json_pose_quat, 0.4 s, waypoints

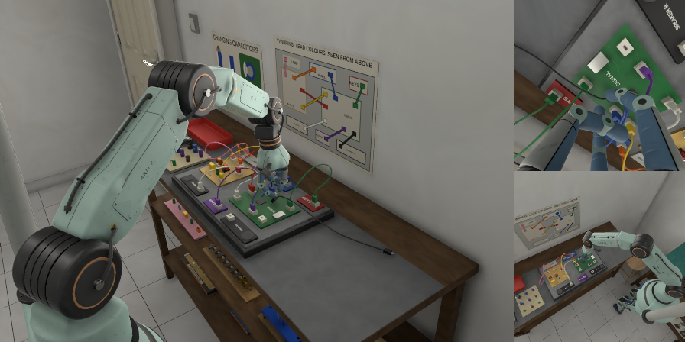R 573 285 93, 8 -5 -100, -26 96 -7, 28, tips 0 28 102, 17 9 147, -16 9 147. Base. Camera 0 -605 758, 43 76 -49, 84 -53 -8
{"arm": {"position": [0.573, 0.285, 0.093], "rotation": [0.035, -0.131, 0.990, -0.028], "gripper": 0.028, "thumb": [0.000, 0.028, 0.102], "index": [0.017, 0.009, 0.147], "middle": [-0.016, 0.009, 0.147]}, "base": [0.000, 0.000, 0.000]}

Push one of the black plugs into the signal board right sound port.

{"arm": {"position": [0.573, 0.286, 0.091], "rotation": [0.038, -0.129, 0.991, -0.027], "middle": [-0.015, 0.009, 0.146]}}
